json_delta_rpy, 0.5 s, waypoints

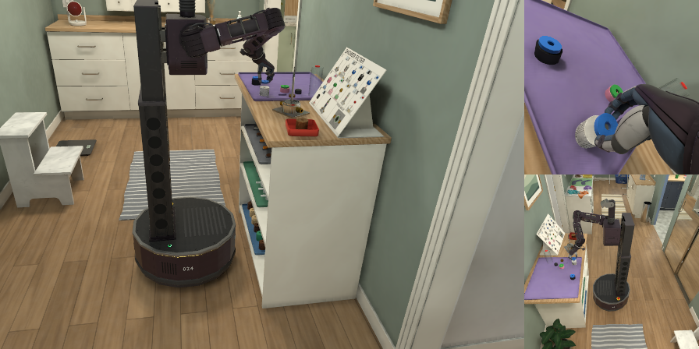R 417 147 938, 0 0 -100, 89 45 0, 33, tips 13 15 105, 20 60 105, 5 62 106, -8 36 47, -19 35 43. Base. Camera -31 -1793 1463, 20 86 -46, 98 -21 5

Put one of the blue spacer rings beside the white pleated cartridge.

{"arm": {"position": {"x": 2.4, "y": 1.5, "z": -20.0}, "rotation": {"roll": -0.3, "pitch": -0.2, "yaw": 1.0}, "thumb": {"thumb_x": 0.8, "thumb_y": -1.2, "thumb_z": -0.1}, "index": {"index_x": -0.4, "index_y": 0.8, "index_z": -0.3}, "middle": {"middle_x": 0.0, "middle_y": 0.9, "middle_z": -0.1}, "ring": {"ring_x": 0.3, "ring_y": 0.0, "ring_z": 0.0}, "little": {"little_x": 0.2, "little_y": 0.0, "little_z": -0.1}}, "base": {"forward": 0.2, "left": -0.2, "turn_left": 0.0}}
